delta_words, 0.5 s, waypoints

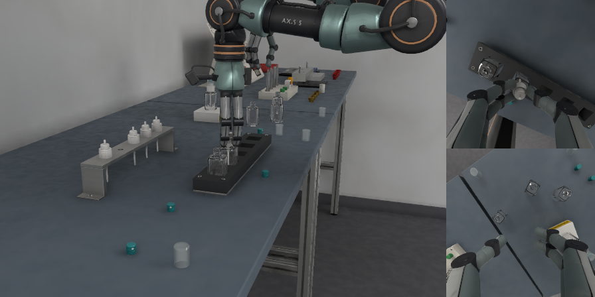R 119 152 1447, 0 100 0, -70 0 -72, 45, tips 0 -32 145, 12 30 146, -12 30 147. L 11 235 890, 0 100 0, -13 0 99, 16, tips 0 18 146, 12 -15 147, -12 -16 147. Base. Camera 1164, 0 28 96, 100 0 0

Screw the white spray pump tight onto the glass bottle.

R right 0 open 1t500500500i500499500m500500500 L right 2 down 1 cw 53 close 16t500480491i500515493m500515494 B500500500
